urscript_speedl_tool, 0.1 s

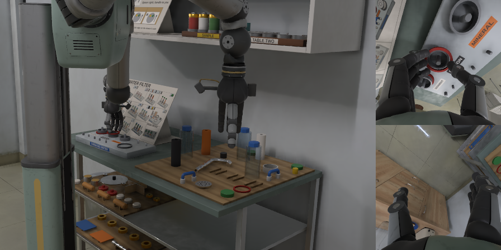R 116 293 1128, 0 100 0, 5 0 100, 126, tips 0 -75 145, 23 74 147, 0 74 147, -23 74 147. L -350 546 2149, 2 100 1, -33 1 -94, 40, tips 0 28 144, 23 -26 146, 0 -30 147, -23 -24 146. Base. Camera 614, 1 23 97, 100 -2 0

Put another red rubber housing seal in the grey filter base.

speedl(in_tool([0.000, 0.000, 0.000, 0.00, 0.00, 0.00]), a=5) # right
rq_move(0) # right
set_thumb([0.000, 0.000, 0.000]) # right
set_index([0.000, 0.000, 0.000]) # right
set_middle([0.000, 0.000, 0.000]) # right
set_ring([0.000, 0.000, 0.000]) # right
speedl(in_tool([0.001, -0.001, 0.014, 0.00, 0.00, 0.00]), a=5) # left
rq_move(203) # left
set_thumb([0.000, 0.000, 0.000]) # left
set_index([0.000, 0.000, 0.000]) # left
set_middle([0.000, 0.000, 0.000]) # left
set_ring([0.000, 0.000, 0.000]) # left
set_base([0.000, 0.000, 0.00])
